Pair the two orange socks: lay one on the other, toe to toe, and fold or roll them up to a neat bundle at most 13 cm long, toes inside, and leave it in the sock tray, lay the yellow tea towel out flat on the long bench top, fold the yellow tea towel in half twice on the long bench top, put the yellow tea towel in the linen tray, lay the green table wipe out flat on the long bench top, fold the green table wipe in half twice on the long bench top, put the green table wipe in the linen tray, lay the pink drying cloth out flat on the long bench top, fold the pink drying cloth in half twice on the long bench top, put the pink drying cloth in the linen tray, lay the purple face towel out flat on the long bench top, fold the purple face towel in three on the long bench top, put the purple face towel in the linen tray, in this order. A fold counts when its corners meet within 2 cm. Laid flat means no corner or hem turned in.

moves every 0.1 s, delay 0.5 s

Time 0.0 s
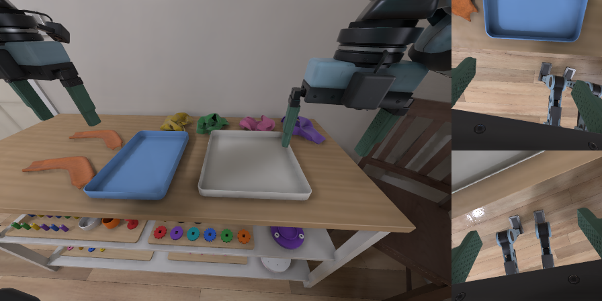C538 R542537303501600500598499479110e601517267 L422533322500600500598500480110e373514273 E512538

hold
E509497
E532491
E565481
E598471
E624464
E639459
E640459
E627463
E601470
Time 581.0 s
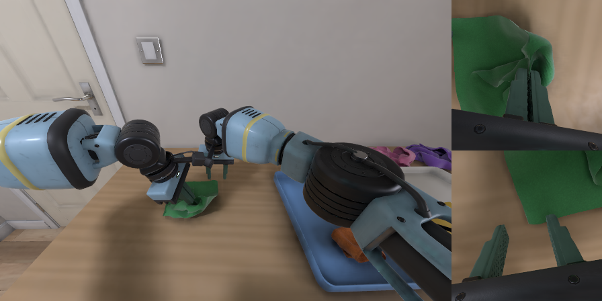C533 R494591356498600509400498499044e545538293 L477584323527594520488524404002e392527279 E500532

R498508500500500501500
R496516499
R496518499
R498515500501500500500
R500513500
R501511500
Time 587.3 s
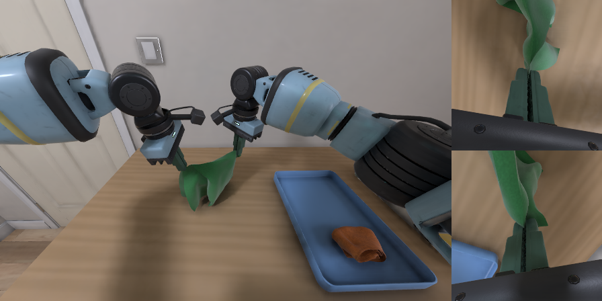C533 R514562356490598515438482576002e568529293 L472560334513595527495528404002e399515279 E500532

R508493500504515501500e512494497 L499495515502498502500e505499501
R508493500504515501500 L499496516502497502500
R507493499504515501500 L499496517501497503500
R508495499504515501500 L499496517501497503500
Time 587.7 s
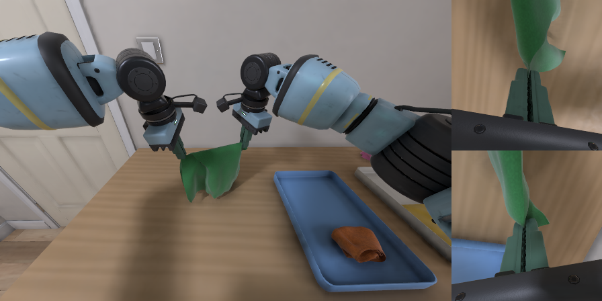C533 R518558356490598519455478587002e573527293 L471557340509595529497530405002e403513280 E500532

R507496499504515501500 L499497517502498503500
R506497498504515501500 L498498516502498503500e512496503
R505498498503512501500 L498499513502498502500
R503499498502507500500 L499498509
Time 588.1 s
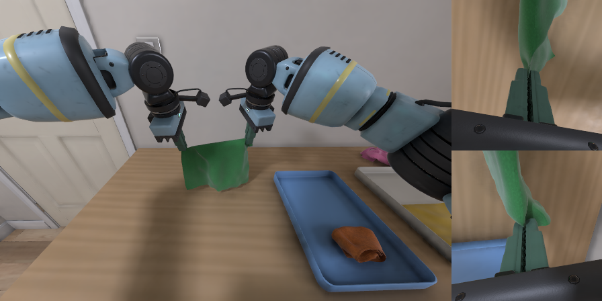C533 R521555356494596527476472593002e578525292 L470555347504595532500532405002e408512282 E500532

R501500499501503500500
L499500501
hold
hold
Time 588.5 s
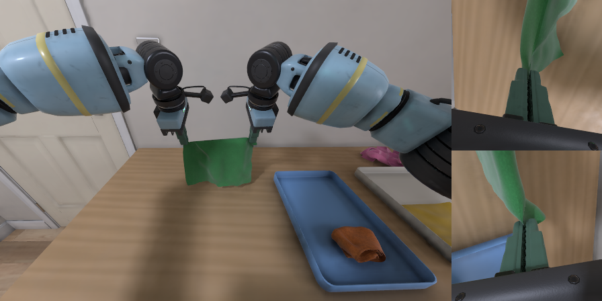C533 R523554355499594534497466594002e581525291 L470554354500594534501534406002e413511284 E500532

hold
hold
hold
hold
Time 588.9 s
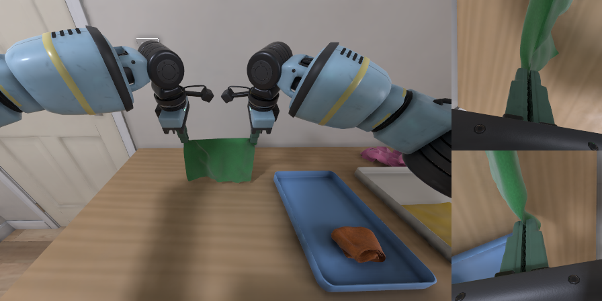C533 R523554355499594535499465594002e581525291 L470554354500594534501534406002e413511284 E500532

hold
hold
hold
hold
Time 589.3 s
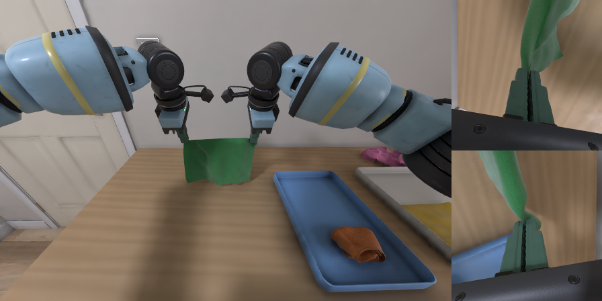C533 R523554355499594535499465594002e581525291 L470554354500594534501534406002e413511284 E500532

hold
hold
hold
hold
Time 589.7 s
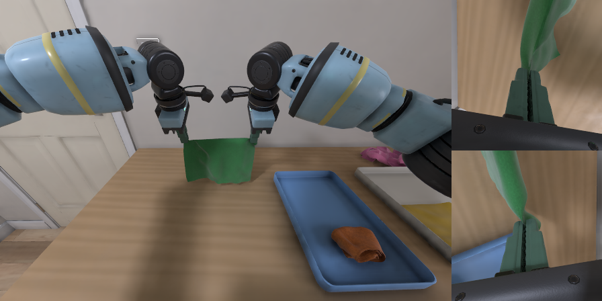C533 R523554355499594535499465594002e581525291 L470554354500594534501534406002e413511284 E500532

hold
hold
R500500499500503500500 L499501506500502501500
R500500498501505500500 L499501511501504501500
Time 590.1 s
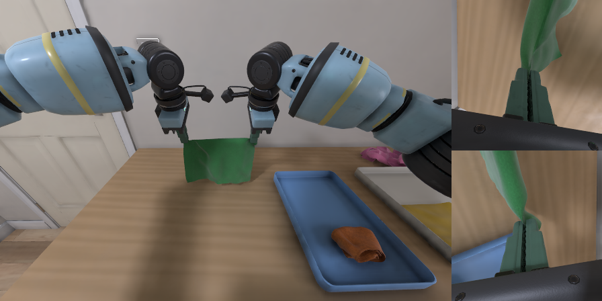C533 R523554355499594535499465594002e581525291 L470554354500594534501534406002e413511284 E500532

R500501498502507499500 L499503516502507500500
R500501496502510499500 L499504518502510500500
R499504493501512500500 L500509514502511500500
R500507492501511500500 L500514508502511500500
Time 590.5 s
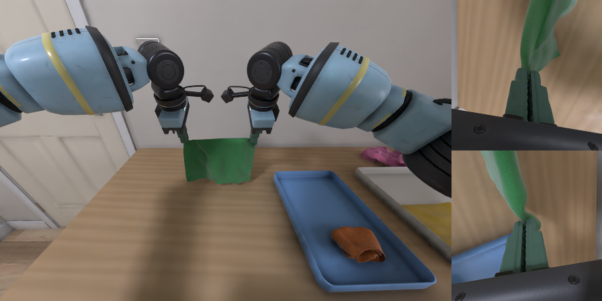C533 R523554354500594535501465594002e581525291 L469554356500594535499535406002e413512285 E500532

R501513492e506503499 L499516499
R501518493501500500500 L499517492501500500500e490503498
R502518494500496500500 L499514486500496500500
R502517494500494500500 L499510483500494500500
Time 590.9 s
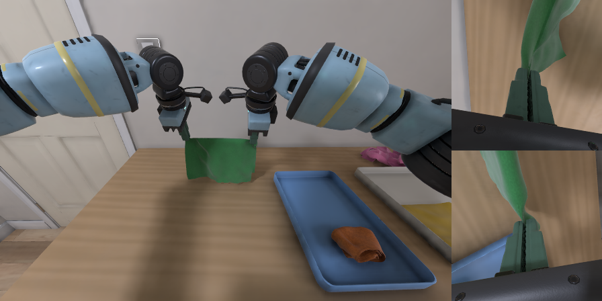C533 R523554352505593537513463592002e580524291 L470556362505593536488537408002e415515286 E500532

R502515494500493500500 L498508480500492500500
R502512494500492500500 L498505479500492500500
R502510494499492500500 L499505479500492501500
R501510493499492500500 L499506480500492501500
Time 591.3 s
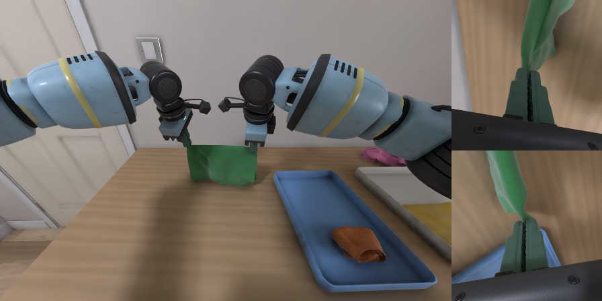C533 R523561349506592538515462591002e583527291 L470563359506593537485538409002e411517286 E500532

R500510492500494500500 L499508480500494500500e493495495
R501509491500495500500 L499509480500495500500
R501508489500496500500 L499510480499495500500
R500508489500496500500 L500511480499496500500
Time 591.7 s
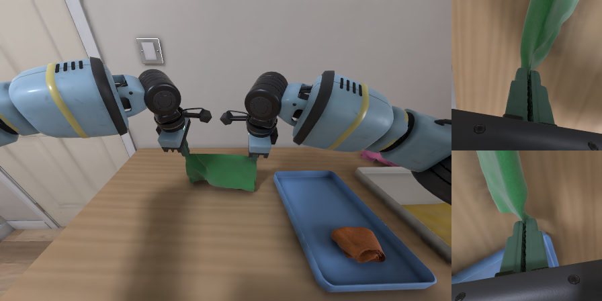C533 R524567347501593538504462593002e588530290 L469566350501592538496538408002e406517284 E500532

R500509489500496500500 L500512482500496500500
R501509488500496500500 L500513483500496501500
R501510488 L501514483
R501511488499499499500 L501514484499498500500
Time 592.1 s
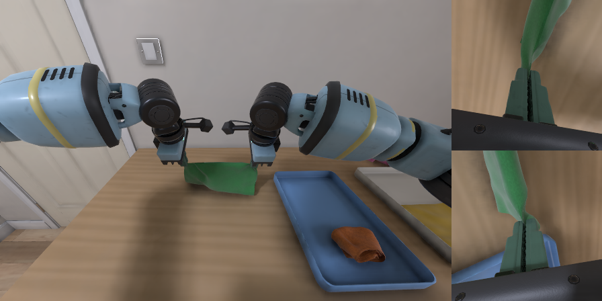C533 R524570343499593538498462592002e592533289 L469569342499592538503538408002e404516282 E500532

R500513487499499499500 L500515484e496501498
R500514486500499500500e507504498 L499515485
R501515486500499500500 L499515485
R501515486 L498516485
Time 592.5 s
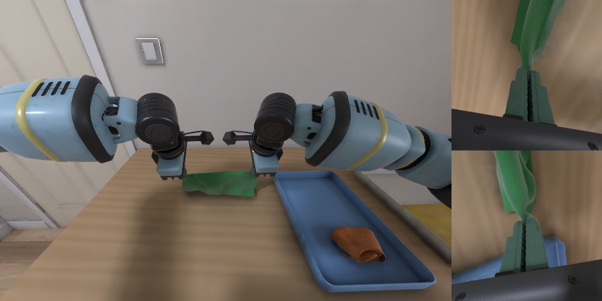C533 R524574338497592538494462592002e595535288 L470575335497592538507538408002e402517282 E500532

R499516486 L499517486500499500500
R500516486500499500500 L500517487
R501517487 L500517486
R501518487 L500517486e500503501
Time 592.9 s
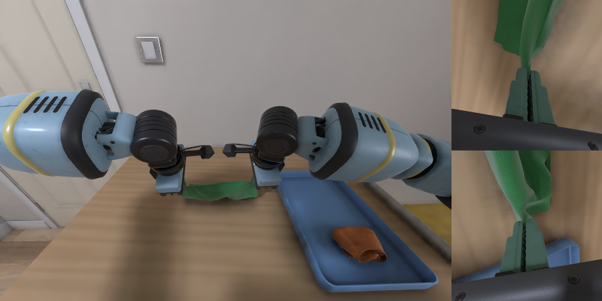C533 R524579332497593538492462592002e597536287 L470580328497593538508538408002e400517281 E500532

R500518488 L500517487
R499518488 L500516488
R500519488 L499516489
R500517490 L499515490
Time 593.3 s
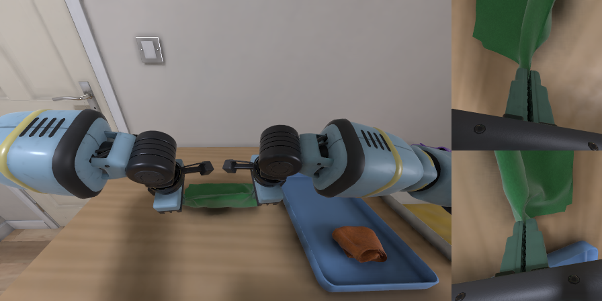C533 R524587325496592538492462592002e600540287 L470588321497593538509538408002e398520281 E500532

R501512492 L500512491
R501508495 L500508494500499501500
R501504497 L500504497
hold
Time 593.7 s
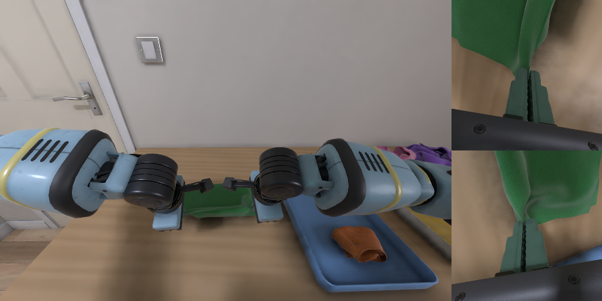C533 R524594321496593538492462592002e601544286 L470595317497593538509538408002e398522282 E500532

hold
R501500497500500500513 L500500497500500500513
R501500494500500500532 L500500494500500500532
R502499493 L500498492
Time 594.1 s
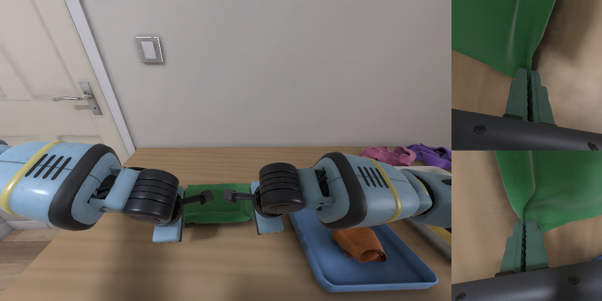C533 R524598318496592538491462592002e601547286 L470598314496593538509538408002e399524282 E500532

R503498493 L498497492
R508497495 L492497493
R514497498e513494493 L486497495
R518495500 L482495497
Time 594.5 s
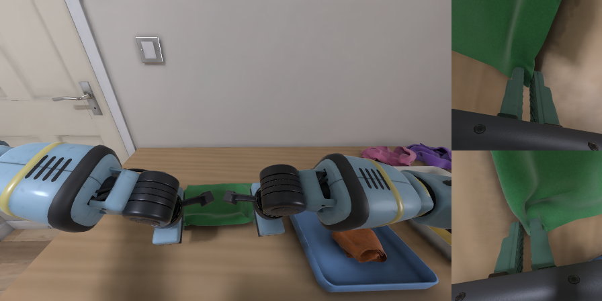C533 R524598316496592538492462592032e602547286 L470598312496593538509538408031e399524282 E500532

R518492500 L482493499499501500500e482495487
R514489499498503501500 L486490503498503499500
R509487497496506501506 L489488507496506499506
R508484495493508501500 L490486511493510499500
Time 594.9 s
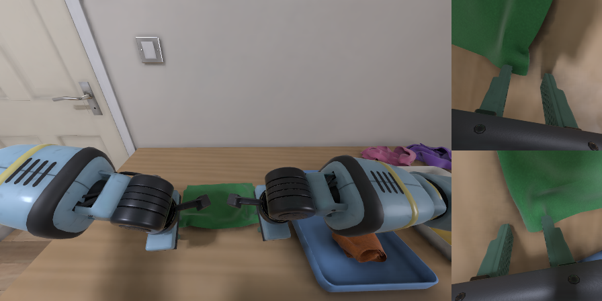C533 R528597315496592538492462592034e605545284 L466597310496593538509538408034e395524280 E500532

R509480494492510502506 L490482515492512498503
R510481493492511503500 L490482517492512498500
R508484493492512503504 L491485517492513498504
R506488495493512503500 L493489516493513499500
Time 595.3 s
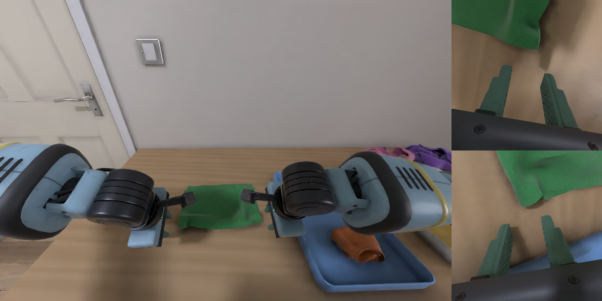C533 R534594315497593535496465593038e610544281 L460594311498594535505535406040e388523275 E500532

R504491496494513503504 L494493516493514499504
R503492497495513503500 L495495516494514500500
R503493497495514503503 L495495517495514500503
R502494496495514504500 L495495517494514501500e510499508
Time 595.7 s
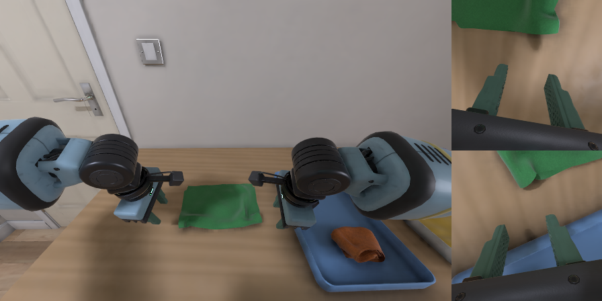C533 R538586312498597525512476596048e612540280 L456587318507597523488523403047e384523272 E500532

R501494497495513504505 L495496517494514501505
R501495498496513504500 L496496516495514501500
R500497498496513503500 L497498515495514501500
R500498498496510502500 L499498512496511500500
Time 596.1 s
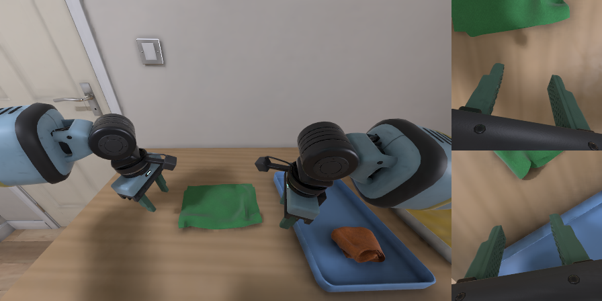C533 R539582310497599516535486593055e613539279 L453584326511599510466513407054e385524273 E500532

R500499499497507502500 L499500508497507500500
L499500504
hold
hold
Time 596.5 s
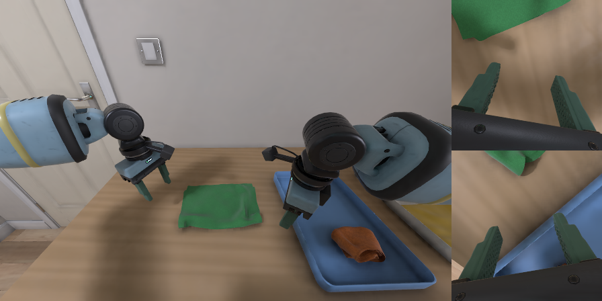C533 R539580308494599511553494585060e614539278 L451582333511599500447505415059e391525278 E500532

R497500506501501499500
R494501513502502497500
R492502519502502495500
R491502523502502495500e478493513
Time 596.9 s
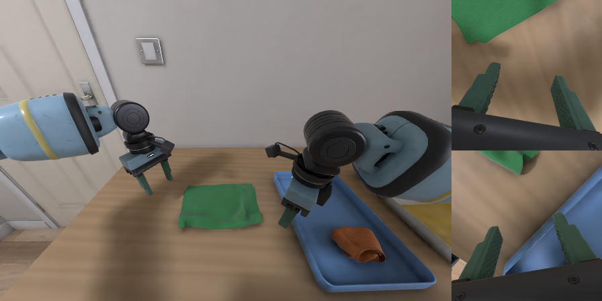C533 R539580308493599509556496582060e614539278 L451582334511599497444504417059e393526280 E500532

R490503524503503494500
R491505524503503494500
R492506523503503494500
R493507523504503493500
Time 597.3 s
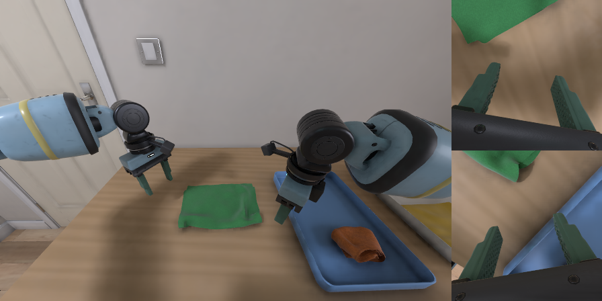C533 R537580313498599511558492581060e609539281 L451582334511599497444504417059e393526279 E500532

R493509523504503494500
R493512522503503496500
R495517520
R496520517500500499500
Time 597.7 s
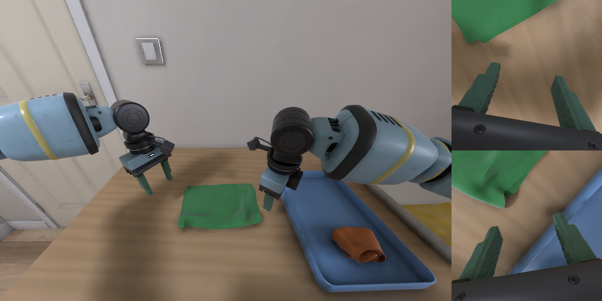C533 R533582323507599514560484578060e600537287 L451582334511599497444504417059e393526279 E500532

R496523511
R497523505e496508502
R499518494
R501512484
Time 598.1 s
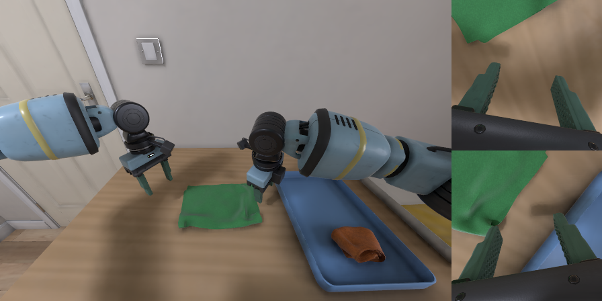C533 R530588334514597518562477575060e591539290 L451582334511599497444504417059e393526279 E500532

R501506477
R501503474
R502501474
R502500473500500500500
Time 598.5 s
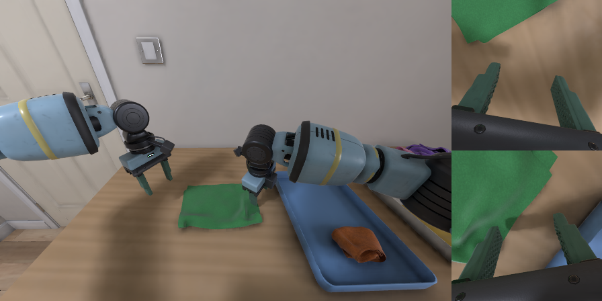C533 R529596334515597517562477575060e590542291 L451582334511599497444504417059e393525279 E500532

R503500473
R503499473e509497496
R504495476
R504489479
